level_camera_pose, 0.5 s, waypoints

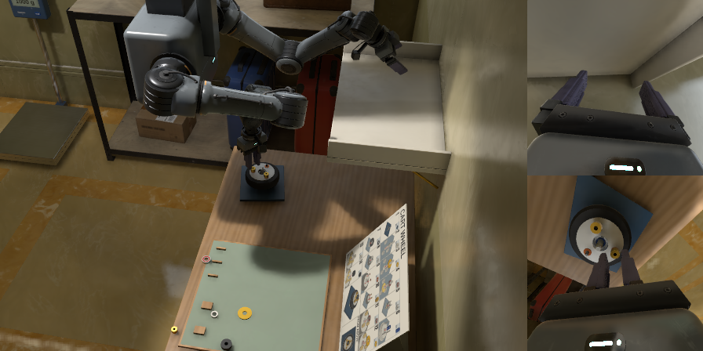R -61 1352 1491, 0 100 0, -81 0 -58, 25. L 425 996 1600, 65 71 27, -5 -31 95, 94. Base. Camera 1459, -1 69 73, 100 2 0
R485838623500600500419500442025 L606749650565571527495469595094 B500500500

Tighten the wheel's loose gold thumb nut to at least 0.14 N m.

R485838623500600500515500401025
